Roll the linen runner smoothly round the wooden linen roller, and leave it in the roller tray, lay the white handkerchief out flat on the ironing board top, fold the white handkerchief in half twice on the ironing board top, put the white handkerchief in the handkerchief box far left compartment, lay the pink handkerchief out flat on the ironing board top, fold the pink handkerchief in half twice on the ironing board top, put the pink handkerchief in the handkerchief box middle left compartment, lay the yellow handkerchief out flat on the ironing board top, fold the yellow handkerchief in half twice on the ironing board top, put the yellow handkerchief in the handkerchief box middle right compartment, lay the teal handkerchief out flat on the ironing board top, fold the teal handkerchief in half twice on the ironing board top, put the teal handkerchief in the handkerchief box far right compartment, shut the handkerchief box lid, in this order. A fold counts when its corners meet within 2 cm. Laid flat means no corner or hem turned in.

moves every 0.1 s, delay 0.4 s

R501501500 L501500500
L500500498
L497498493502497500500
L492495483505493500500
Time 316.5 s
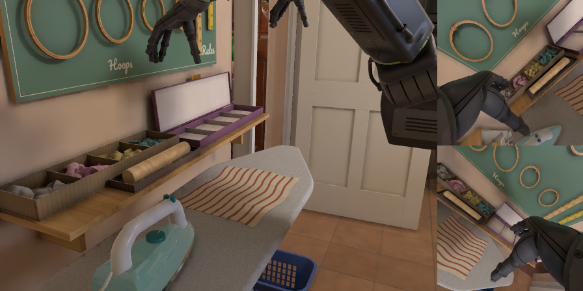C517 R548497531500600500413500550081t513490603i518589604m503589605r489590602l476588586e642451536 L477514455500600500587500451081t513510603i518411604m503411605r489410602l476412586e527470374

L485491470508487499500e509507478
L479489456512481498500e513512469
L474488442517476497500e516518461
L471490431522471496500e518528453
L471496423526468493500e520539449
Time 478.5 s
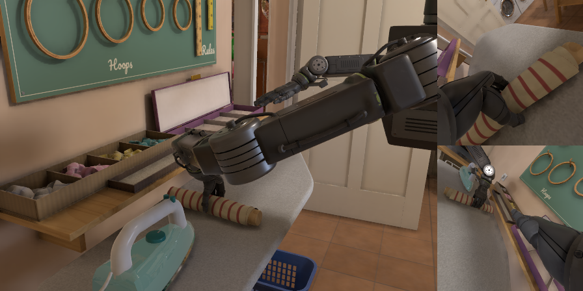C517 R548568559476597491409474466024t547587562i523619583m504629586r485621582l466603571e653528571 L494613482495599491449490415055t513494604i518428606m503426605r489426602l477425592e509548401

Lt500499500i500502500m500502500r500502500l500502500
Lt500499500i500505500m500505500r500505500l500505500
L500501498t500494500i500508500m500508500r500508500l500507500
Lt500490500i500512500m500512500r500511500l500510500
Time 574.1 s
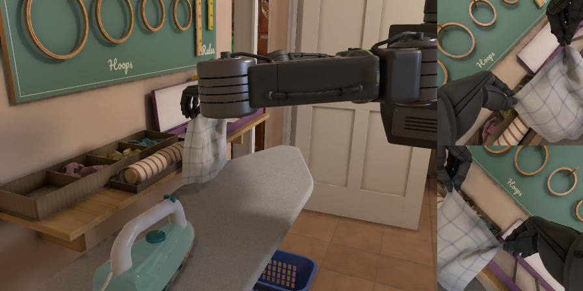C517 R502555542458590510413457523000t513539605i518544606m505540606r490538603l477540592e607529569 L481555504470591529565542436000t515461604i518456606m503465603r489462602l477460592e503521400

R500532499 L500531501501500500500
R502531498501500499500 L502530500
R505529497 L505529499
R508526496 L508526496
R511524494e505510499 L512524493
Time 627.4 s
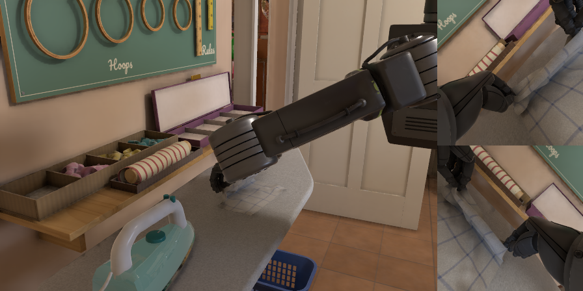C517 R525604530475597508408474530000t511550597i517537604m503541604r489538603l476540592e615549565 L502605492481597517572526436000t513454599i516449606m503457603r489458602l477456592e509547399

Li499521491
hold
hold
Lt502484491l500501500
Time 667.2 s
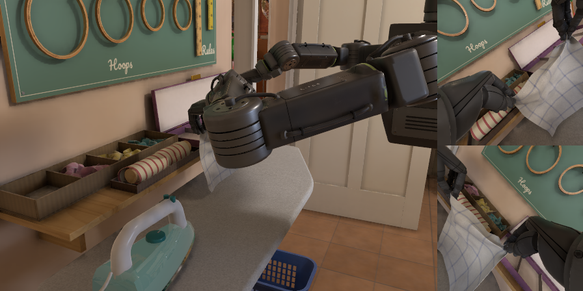C517 R510555540471596504406471515000t512539604i515544606m502539605r489539602l477540591e612523572 L488563499492593536569531435000t512459603i519455606m503464604r489461602l477461592e507537392

R500502501 L500497500497501502500
hold
hold
hold
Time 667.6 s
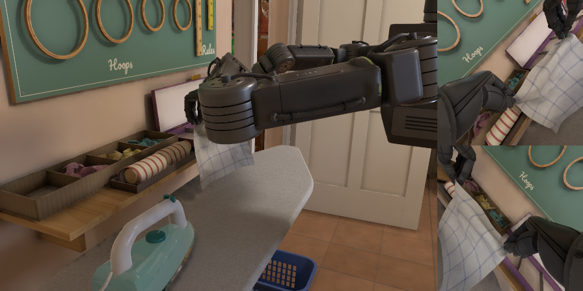C517 R509557542474596504405474516000t512539604i515544606m502539605r489539602l477540591e610524571 L485558500484596522563527427000t512459603i519455606m503463604r489461602l477461592e504529397

hold
hold
hold
hold
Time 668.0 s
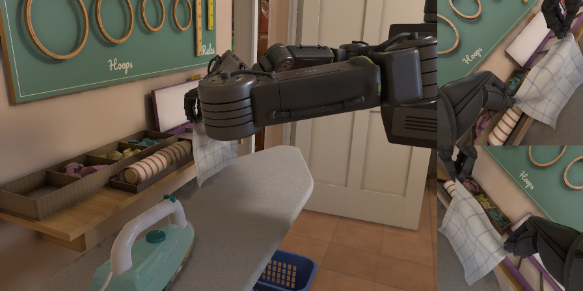C517 R509557542474597504405474516000t512539604i515544606m502539605r489539602l477540591e610524571 L485557500483597520562526426000t512459603i519455606m503463604r489461602l477461592e504528398

hold
hold
hold
hold
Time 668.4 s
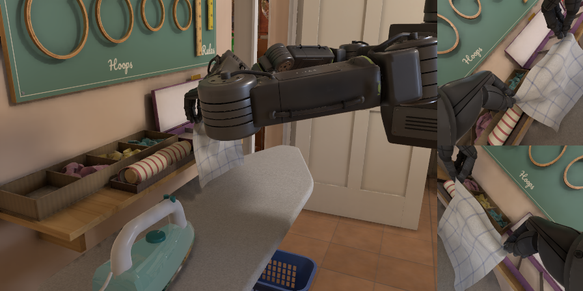C517 R509557542474597504405474516000t512539604i515544606m502539605r489539602l477540591e610524571 L485558500483597520562526426000t512459603i519455606m503463604r489461602l477461592e504528398

hold
hold
hold
hold
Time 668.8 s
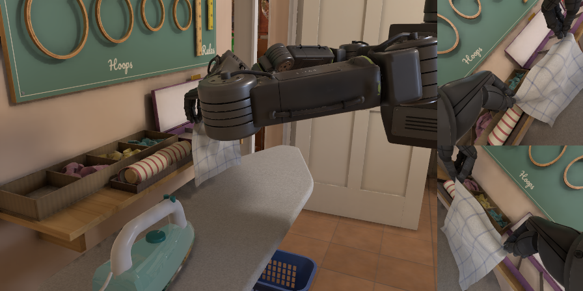C517 R509557542474597504405474516000t512539604i515544606m502539605r489539602l477540591e610524571 L485558500483597520562526426000t512459603i519455606m503463604r489461602l477461592e504528398

hold
hold
hold
hold
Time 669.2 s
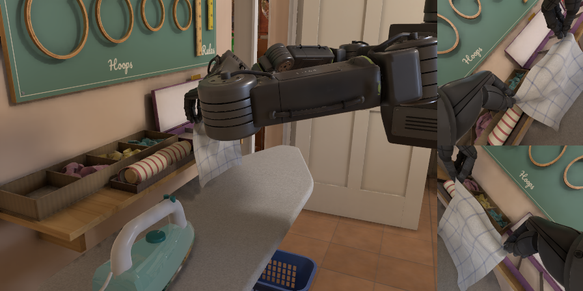C517 R509557542474597504405474516000t512539604i515544606m502539605r489539602l477540591e610524571 L485558500483597520562526426000t512459603i519455606m503463604r489461602l477461592e504528398

hold
hold
hold
hold
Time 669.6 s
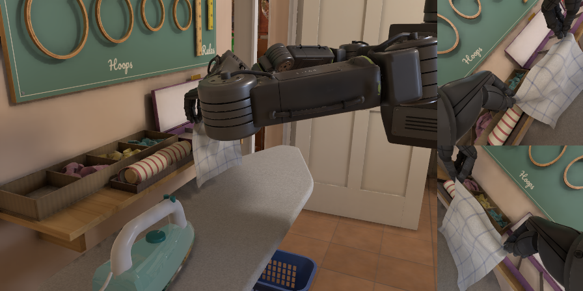C517 R509557542474597504405474516000t512539604i515544606m502539605r489539602l477540591e610524571 L485558500483597520562526426000t512459603i519455606m503463604r489461602l477461592e504528398

hold
hold
R499506501 L498505500
R497511503 L495509501
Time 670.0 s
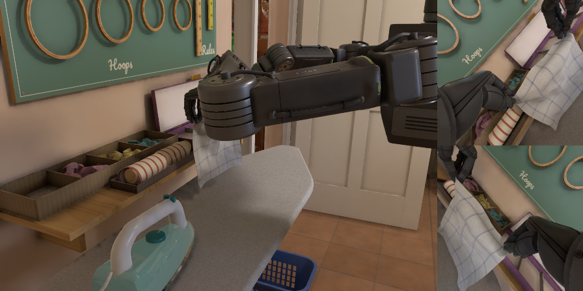C517 R509557542474597504405474516000t512539604i515544606m502539605r489539602l477540591e610524571 L485558500483597520562526426000t512459603i519455606m503463604r489461602l477461592e504528398

R497515504 L494513501
R498516503e499504499 L495514500
R501517501e501504500 L499516498499500500500
R505517500499500499500 L504517497
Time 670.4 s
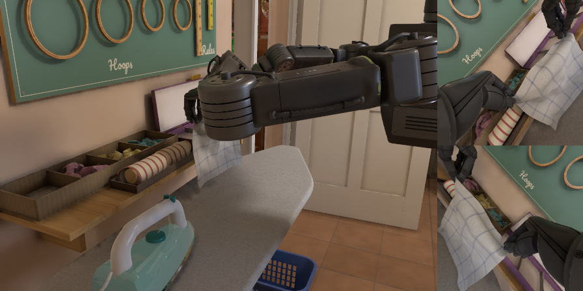C517 R508558543474597504405474516000t512539604i515544606m502539605r489539602l477540591e610524571 L485558500483597520562526426000t512459603i519455606m503463604r489461602l477461592e504528398

R508517497 L508517495499501499500
R511516495499499498500 L510516494499501499500
R513516493 L513516492498501499500
R515516492500498498500 L516517490498501499500
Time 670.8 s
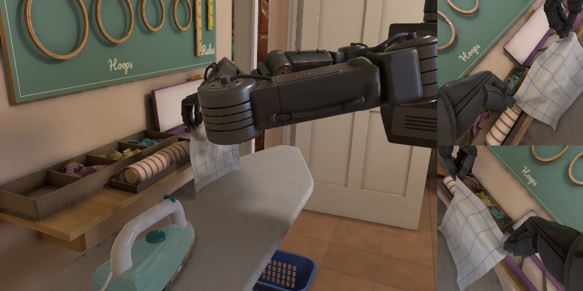C517 R508564544474597504405474516000t512539604i515544606m502539605r489539602l477540591e610526571 L483563500483597519562525426000t512459603i519455606m503463604r489461602l477461592e504531398

R517517490 L518517489498501499500
R519517489500499498500 L518517488499501499500
R520517489500499498500 L518517488498502498500
R519517489500499497500 L518517487
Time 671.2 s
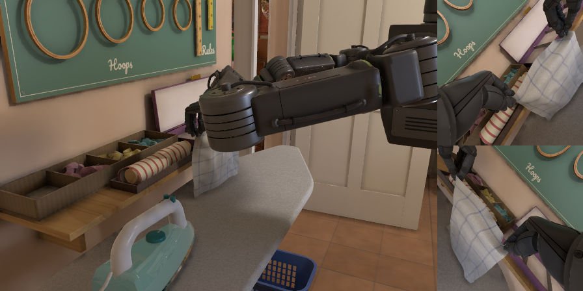C517 R510568542476597503404476516000t512539604i515544606m502539605r489539602l477540591e611527571 L486567499484597518562524425000t512459603i519455606m503463604r489461602l477461592e505532397

R518517490500498497500 L518517488498502498500e503503492
R518517490499498497500 L518518489497502498500
R518517491499498496500 L517518490497501498500
R519518491499498496500 L517519490497501498500
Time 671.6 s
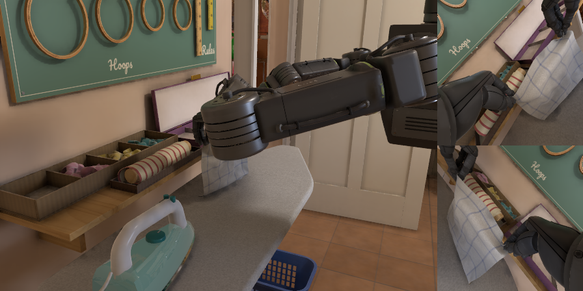C517 R516573539478597503404477514000t512539604i515544606m502539605r489539602l477540591e614529571 L491572495486598517561522424000t512459603i519455606m503463604r489461602l477461592e506535394

R518518490500498496500 L518519489497501498500
R518518489500498496500 L518518489497502498500
R517517488500499496500 L518518490497502498500
R517518488500499496500 L518518490497502497500
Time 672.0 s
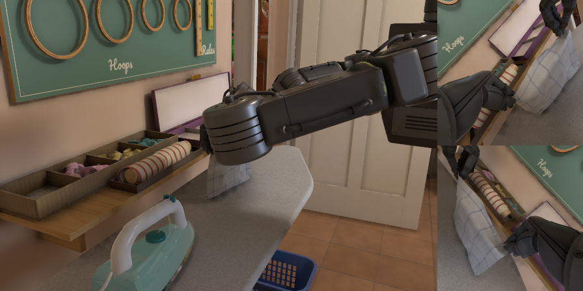C517 R521578536481598502403481513000t512539604i515544606m502539605r489539602l477540591e617531572 L497578492488598515560519423000t512459603i519455606m503463604r489461602l477461592e506536392

R518519488499498496500 L518519490496502497500
R518520489500498496500 L518519490
R519520489500498496500 L518519490496502498500
R518518489500498496500e504504500 L518517491497502498500
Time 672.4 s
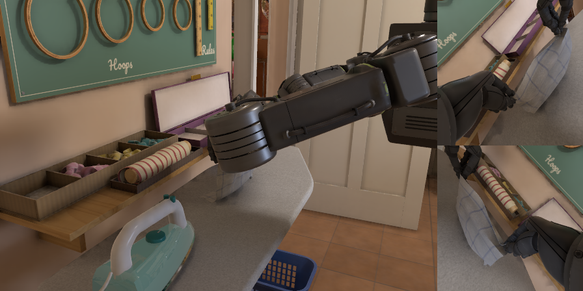C517 R527583533485599501402485511000t512539604i515544606m502539605r489539602l477540591e619533572 L502583489490599512559515421000t512459603i519455606m503463604r489461602l477461592e508539390

R514513491e502501500 L513512493
L508508495
hold
hold
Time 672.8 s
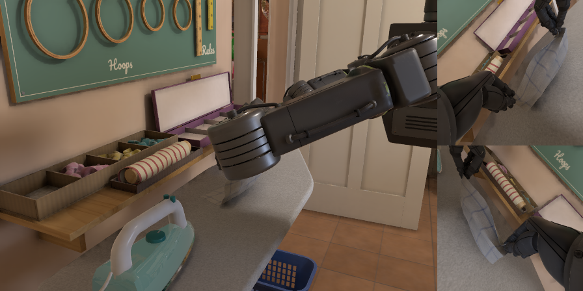C517 R532589530489599501401489509000t512539604i515544606m502539605r489539602l477540591e620535571 L507589486493599509558511419000t512459603i519455606m503463604r489461602l477461592e509541389

hold
hold
R507500498500500499500 L506500498499500500500
R512500496500501499500 L510500496499501499500
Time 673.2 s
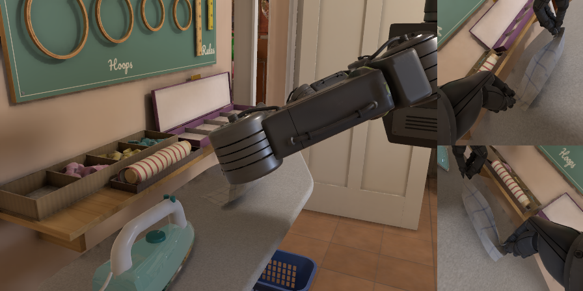C517 R535592528491600501401491508000t512539604i515544606m502539605r489539602l477540591e621535571 L510591485494600507558509419000t512459603i519455606m503463604r489461602l477461592e509542388

R517501494500501498500 L514501495499502499500
R520502493 L515501495498502499500
R521502492500501498500 L515502494498503499500e499498499
R522502492 L514501495e499497500
R521501491499501498500 L514502495499503499500
R520501491 L514501495499502499500
